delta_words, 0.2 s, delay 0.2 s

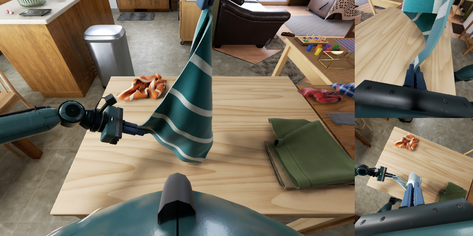R 49 80 353, -13 90 41, 82 -13 56, 4. L -123 456 351, 79 58 17, 15 9 -98, 3. Base. Head 0 48. Camera 1420, 0 74 67, 100 0 0

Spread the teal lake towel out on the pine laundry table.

R left 1 down 7 away 17 tipnear 1 cw 4 tipleft 5 open 2 L left 58 up 25 away 19 tipaway 3 ccw 1 tipleft 6 close 3 E500500
